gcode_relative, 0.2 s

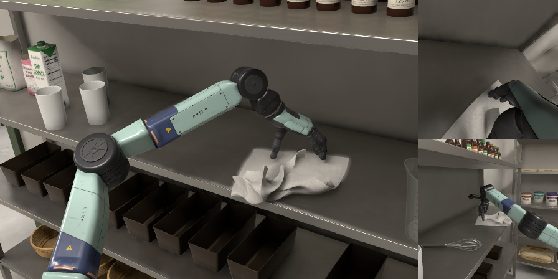R 605 372 19, 1 0 -100, 98 -18 1, 96, tips 15 -12 123, 21 101 126, 4 107 125, -13 107 121, -27 102 104. Camera 245 -662 640, 12 88 -46, 98 -17 -8

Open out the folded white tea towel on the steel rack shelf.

G91 G1 X0.0 Y0.0 Z-5.0 A0.0 B0.0 C-0.5 S96.0
